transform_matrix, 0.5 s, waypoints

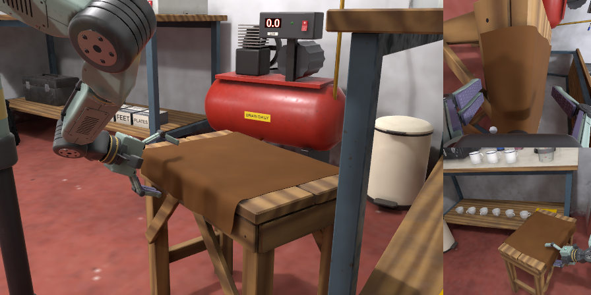R 468 -399 456, 37 -81 -45, 19 -41 89, 120. Camera -510 -348 808, 94 -18 -30, -19 -98 0
matrix: 0.911 0.186 0.369 0.468 0.413 -0.412 -0.812 -0.399 0.001 0.892 -0.452 0.456; gripper: 0.120

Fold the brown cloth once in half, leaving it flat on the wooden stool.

matrix: 0.911 0.175 0.375 0.470 0.413 -0.386 -0.825 -0.405 0.000 0.906 -0.424 0.480
